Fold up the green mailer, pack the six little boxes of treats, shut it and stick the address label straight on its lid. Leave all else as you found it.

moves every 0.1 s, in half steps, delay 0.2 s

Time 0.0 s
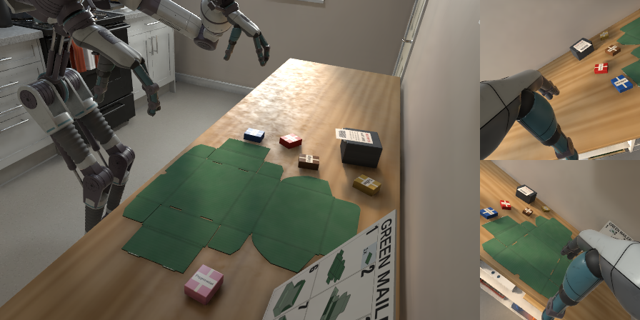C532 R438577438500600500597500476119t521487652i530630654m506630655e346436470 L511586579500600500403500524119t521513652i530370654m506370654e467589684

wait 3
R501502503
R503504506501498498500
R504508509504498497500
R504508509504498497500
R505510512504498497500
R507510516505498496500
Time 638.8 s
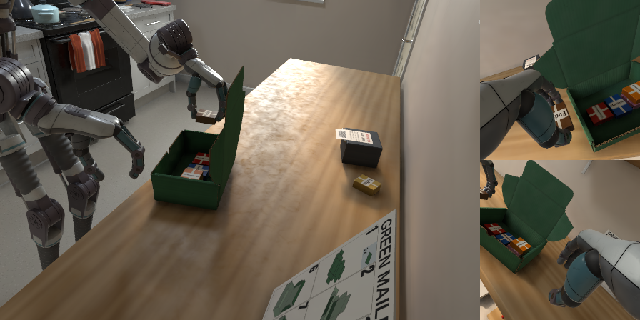C532 R441601401526597501596474505059t521518653i530598655m506598655e294591390 L480608491499597477402504518057t521482653i530405655m506404655e418609606

L492504416
L502506414
L506508414e514498425
L508512415
L508518420
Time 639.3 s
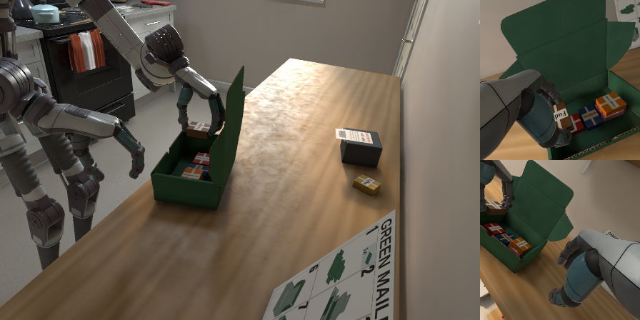C532 R441601401526597501596474505059t521518653i530598655m506598655e295591390 L478609468499597477402503518057t521482653i530405655m506404655e422610584

L503534436
L498552453498498499500
L497560476e482512495
L498554492
L500544500
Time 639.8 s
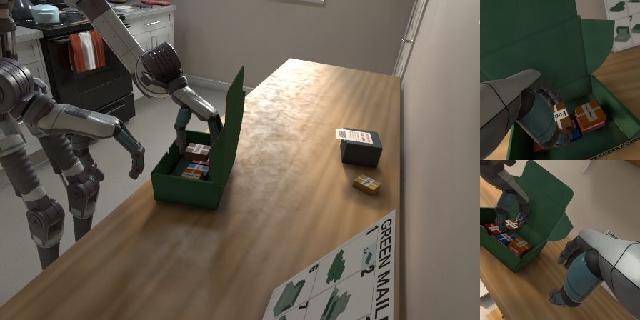C532 R441601401526597501596474505059t521518653i530598655m506598655e294591390 L479621453499597477402503517057t521482653i530405655m506404655e420611573

L501540503
L502522501
L500508500
hold
hold
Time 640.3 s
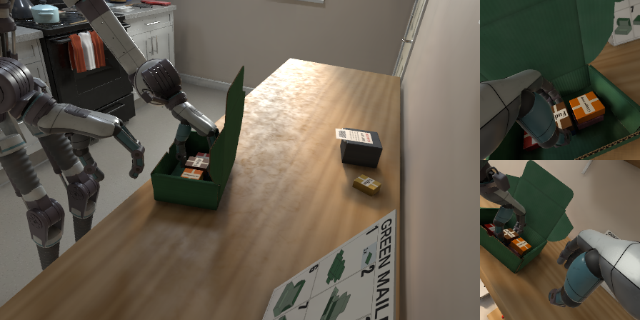C532 R441601401526597501596474505059t521518653i530598655m506598655e294591390 L479627453500597476402504517057t521482653i530405655m506405655e417613574

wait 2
Lt501491499i499506499m500503499
Lt500498500i500501500m500501500
Lt500501500i500499500m500499500
hold
Lt500501500i500499500m500499500
Li500499500m500499500
Lt500504500i500496500m500495500
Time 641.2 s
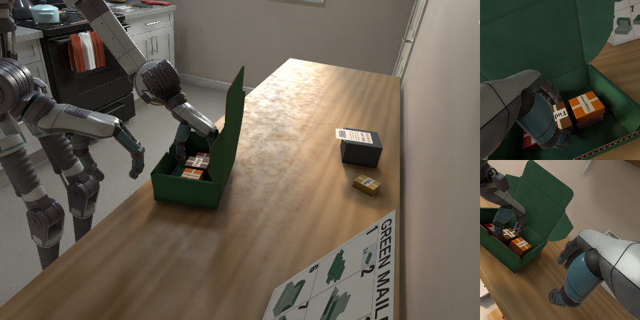C532 R441601401526597501596474505059t521518653i530598655m506598655e294591390 L479628453500597476402504517060t521484653i530403655m506403655e417613574

Lt500505500i500493500m500493500
Lt500503500i500495500m500495500
hold
Lt500499500
hold
